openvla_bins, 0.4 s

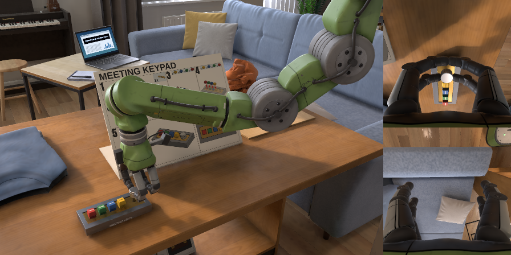R 934 -339 1480, -1 89 45, -85 23 -48, 126, tips 18 -74 147, 18 74 147, -18 74 147, -18 -74 147. L -121 157 859, 5 88 47, 53 38 -76, 0, tips 18 8 130, 18 -4 130, -18 -18 130, -18 18 130. Base. Camera 574, 1 -89 -46

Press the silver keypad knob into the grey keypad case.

128 128 128 128 128 128 255 128 128 128 128 128 128 128 128 128 128 128 128 127 130 129 128 128 128 0 128 128 128 128 128 128 128 128 128 128 128 128 128 128 128
